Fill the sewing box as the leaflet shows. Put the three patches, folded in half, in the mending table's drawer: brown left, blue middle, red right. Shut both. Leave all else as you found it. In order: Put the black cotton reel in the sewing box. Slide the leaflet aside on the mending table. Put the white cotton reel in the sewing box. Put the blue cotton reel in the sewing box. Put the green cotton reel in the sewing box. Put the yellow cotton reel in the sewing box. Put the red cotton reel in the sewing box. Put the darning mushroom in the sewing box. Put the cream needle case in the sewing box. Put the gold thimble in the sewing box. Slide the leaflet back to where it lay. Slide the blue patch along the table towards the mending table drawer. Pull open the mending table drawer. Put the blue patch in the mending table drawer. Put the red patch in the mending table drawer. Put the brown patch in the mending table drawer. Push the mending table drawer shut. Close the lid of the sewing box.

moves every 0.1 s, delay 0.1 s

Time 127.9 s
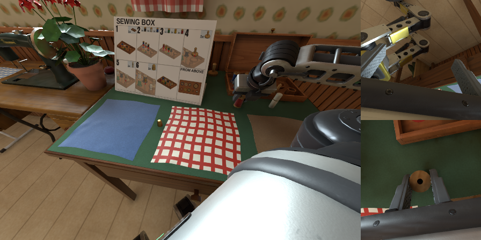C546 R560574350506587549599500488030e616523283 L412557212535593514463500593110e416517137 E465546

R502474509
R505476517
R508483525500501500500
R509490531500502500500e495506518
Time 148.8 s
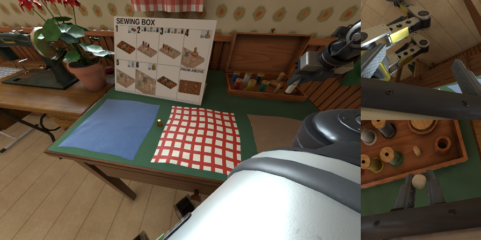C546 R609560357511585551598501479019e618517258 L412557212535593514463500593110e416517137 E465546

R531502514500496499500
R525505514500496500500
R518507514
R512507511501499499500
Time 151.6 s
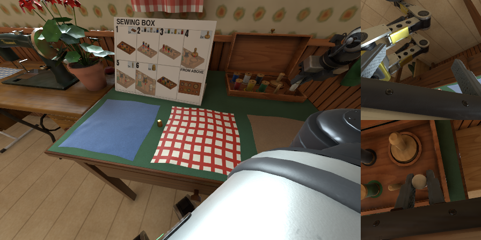C546 R625568371508585552599500485019e618523271 L412557212535593514463500593110e416517137 E465546

R500506499
R500506500
R499506500
R499506500
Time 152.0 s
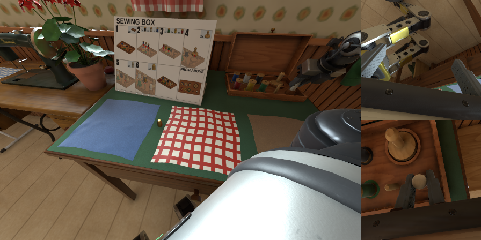C546 R625570371508585552599500485019e618522270 L412557212535593514463500593110e416517137 E465546

R500505500
R500504500
R500502500
hold
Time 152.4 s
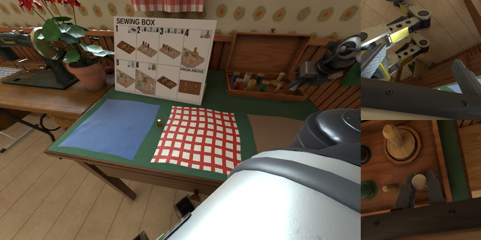C546 R625572371508585552599500485019e618523270 L412557212535593514463500593110e416517137 E465546

hold
R500501500500500500515
hold
hold
hold
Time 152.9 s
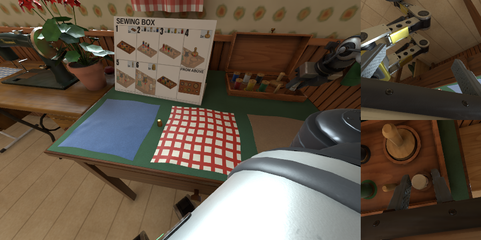C546 R625572371508585552599500485034e618523270 L412557212535593514463500593110e416517137 E465546

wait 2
R500496499
R499490498
R496481496500499500500
R491475493499497500500
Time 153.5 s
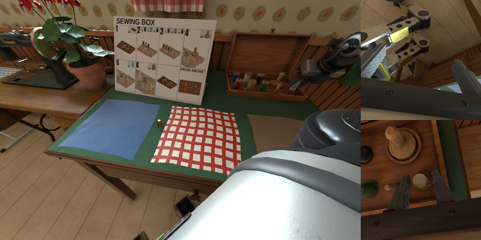C546 R625569370508585552599500485034e618522270 L412557212535593514463500593110e416517137 E465546

R483472489498493500500
R475472487497491500500e500498493
R467479487497490501500
R462487488497489501500
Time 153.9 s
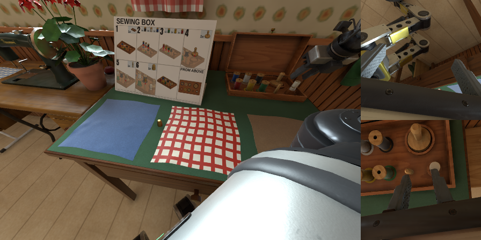C546 R616557366503587550600500495034e618520267 L412557212535593514463500593110e416517137 E465546

R460495488497488500500
R458501488497488500500
R457504489498489500500
R456504490498489500500e500503506
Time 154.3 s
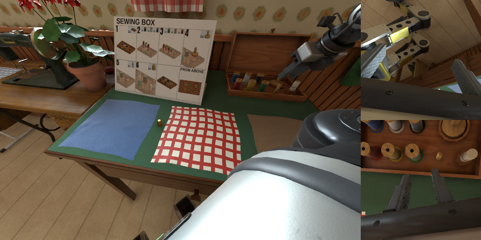C546 R598556360494589546599500513034e618519265 L412557212535593514463500593110e416517137 E465546

R456503490497489500500
R456502489497489500500
R457502489497488500500
R457502490497488500500
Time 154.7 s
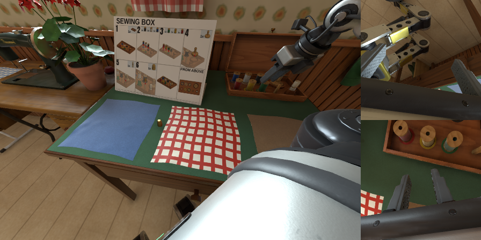C546 R578557355488590541596500529034e618519268 L412557212535593514463500593110e416517137 E465546

R457503490498489499500
R457503490498490499504e498504522
R458505490498491500500e497506524
R459506491498492500500
